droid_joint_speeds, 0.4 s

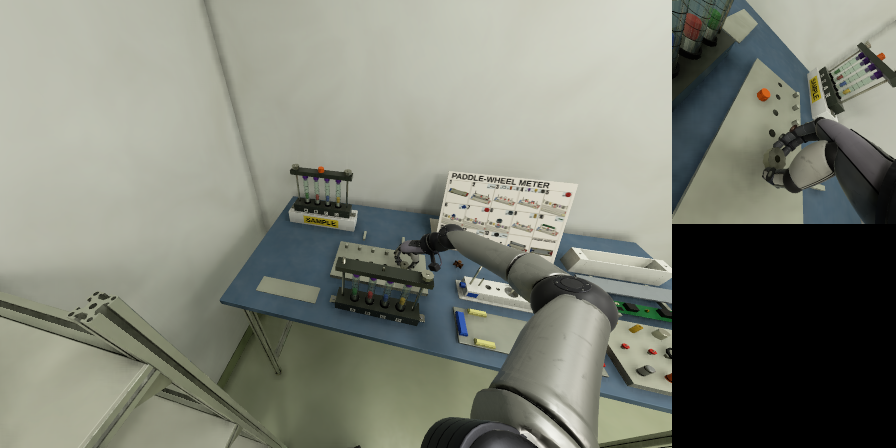R joints 103 79 52 71 -45 -41 -59, 490 -455 911, 0 0 -100, 89 46 0, 24, tips 12 20 104, 20 56 105, 5 56 105, -8 34 52. Torso joints 826. Base. Head -24 40. Camera 129 -38 1508, 70 -31 -64, -41 -91 0

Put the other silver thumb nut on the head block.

[0.59, 0.19, 0.11, 0.37, -0.64, -0.47, 0.67, 0.90, 0.000, 0.008, -0.003, 0.000, -0.003, 0.000, 0.000, -0.003, -0.003, 0.000, 0.001, -0.006, 0.000, 0.000, 0.000, 0.000, 0.00, 0.00]
